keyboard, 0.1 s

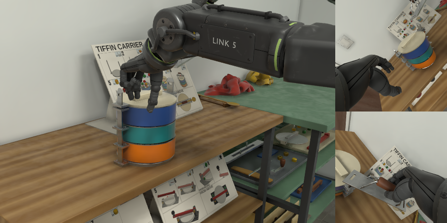R 47 132 1087, 2 100 -3, -89 3 45, 9, tips 12 28 104, 20 49 106, 5 50 104, -8 34 54, -18 33 49. L -44 200 718, -12 98 15, 59 19 -79, 46, tips 13 -10 105, 20 -69 105, 6 -69 105, -8 -34 56, -18 -33 50. Base. Camera 414, 1 29 96, 100 -3 0

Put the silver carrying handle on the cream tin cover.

R> a3 s6 e1 x3
